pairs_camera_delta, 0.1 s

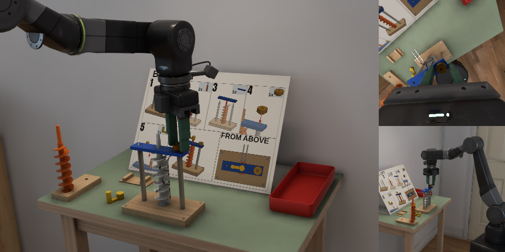R -23 36 1050, 5 95 31, 53 23 -81, 38. Camera 531, -5 -95 -31

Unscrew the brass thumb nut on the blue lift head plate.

position x=+0 y=+0 z=+1 rotation rx=+1.2 ry=+23.9 rz=+7.7
